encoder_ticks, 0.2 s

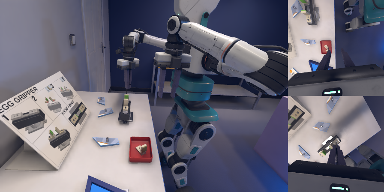R joints 101 16 -96 93 -80 87 133, 441 -25 188, 0 0 -100, -84 -54 0, 4. L joints 107 71 -80 131 -68 106 -27, 309 277 276, 0 0 -100, -100 1 0, 44. Torso joints 382. Base. Camera 526 782 517, -21 -88 -43, -98 20 8
3198,2234,952,3106,1142,3033,3560,4,3265,2852,1143,3538,1275,3250,1742,44,382,0,0,2048

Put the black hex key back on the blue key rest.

3201,2219,958,3087,1150,3062,3454,0,3265,2852,1143,3538,1275,3249,1743,44,382,0,0,2048
